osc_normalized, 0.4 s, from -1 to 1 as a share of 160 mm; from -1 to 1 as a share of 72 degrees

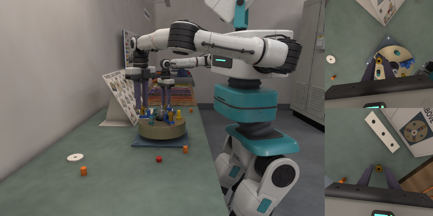R 295 -519 861, 0 0 -100, 45 -89 0, 46. L 471 -65 967, 0 0 -100, -82 -57 0, 26. Base. Camera 509 881 1192, -13 -96 -24, -99 14 -1

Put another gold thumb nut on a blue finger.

[0.000, 0.000, 0.000, 0.000, 0.000, 0.000, 0.28, 0.000, 0.000, 0.000, 0.000, 0.000, -0.005, 0.36, 0.000, 0.000, 0.000]
